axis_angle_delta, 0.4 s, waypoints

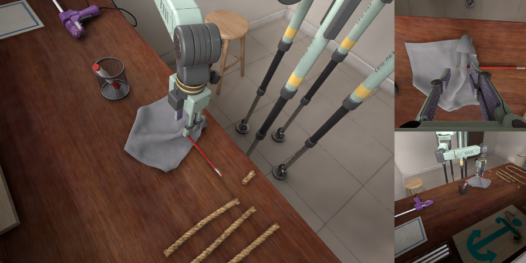R 449 441 809, 4 -3 -100, -75 66 -5, 40. Camera 409 791 1312, 0 -54 -84, -98 -16 10

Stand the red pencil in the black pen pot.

position: -0.1 0.1 0.2; rotation: -0.04 0.03 -1.00 1.5
